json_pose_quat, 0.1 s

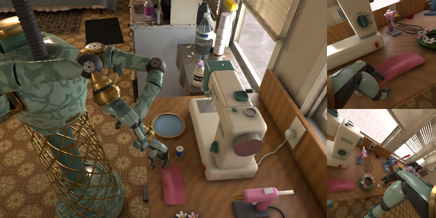R 455 -12 314, 0 0 -100, 100 0 0, 81, tips 13 -10 103, 18 89 104, 3 90 105. L 447 109 18, 21 -38 -90, -63 -76 17, 14, tips 13 -21 104, 13 -59 105, 5 -36 62. Camera 767 -274 808, -44 56 -70, 77 64 2
{"right": {"position": [0.455, -0.012, 0.314], "rotation": [0.000, -0.707, -0.707, 0.002], "gripper": 0.081, "thumb": [0.013, -0.010, 0.103], "index": [0.018, 0.089, 0.104], "middle": [0.003, 0.090, 0.105]}, "left": {"position": [0.447, 0.109, 0.018], "rotation": [0.149, 0.923, -0.313, 0.165], "gripper": 0.014, "thumb": [0.013, -0.021, 0.104], "index": [0.013, -0.059, 0.105], "middle": [0.005, -0.036, 0.062]}}

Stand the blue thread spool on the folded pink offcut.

{"right": {"rotation": [0.000, -0.707, -0.707, 0.001]}, "left": {"position": [0.447, 0.109, 0.029], "thumb": [0.012, -0.021, 0.104], "index": [0.013, -0.058, 0.105]}}
